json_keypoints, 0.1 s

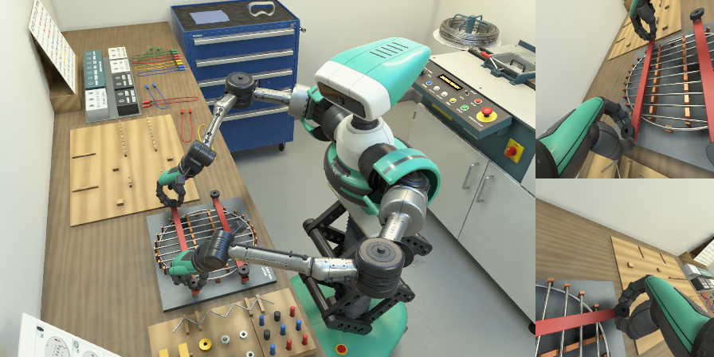R 598 -147 64, 1 1 -100, 79 -61 0, 22, tips 15 29 124, 23 65 125, 6 66 125, -10 42 56, -22 41 51. L 607 173 66, 0 1 -100, -62 79 1, 22, tips 15 -30 124, 24 -66 125, 6 -66 125, -10 -43 56, -22 -42 50. Base. Camera 689 890 965, -28 -73 -63, -94 35 1
{"right": {"points": [596.6, -148.8, 183.8, 581.5, -134.3, 63.8, 614.5, -160.0, 63.8], "thumb": [15.3, 28.8, 123.8], "index": [23.4, 65.3, 124.8], "middle": [6.3, 66.0, 124.8], "ring": [-9.6, 42.1, 56.0], "little": [-21.7, 41.2, 51.0]}, "left": {"points": [606.4, 171.7, 186.3, 594.0, 189.9, 66.5, 619.8, 157.1, 66.1], "thumb": [14.6, -29.5, 124.0], "index": [23.9, -66.5, 125.1], "middle": [6.5, -65.9, 124.6], "ring": [-10.1, -43.2, 55.6], "little": [-22.0, -42.0, 50.5]}, "base": [0.0, 0.0, 0.000]}

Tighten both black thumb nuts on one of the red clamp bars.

{"right": {"points": [596.7, -148.2, 184.4, 592.0, -136.2, 64.3, 604.6, -160.4, 64.5], "thumb": [16.2, 42.6, 119.8], "index": [22.6, 59.9, 123.1], "middle": [6.0, 60.0, 122.7], "ring": [-9.7, 42.2, 55.7], "little": [-21.1, 40.4, 51.6]}, "left": {"points": [605.5, 173.1, 187.8, 603.1, 186.4, 67.8, 609.4, 160.5, 67.8], "thumb": [15.3, -43.2, 120.1], "index": [22.7, -58.4, 122.9], "middle": [6.4, -60.4, 122.7], "ring": [-10.2, -43.5, 55.5], "little": [-21.3, -41.2, 50.9]}, "base": [0.1, 0.2, 0.000]}
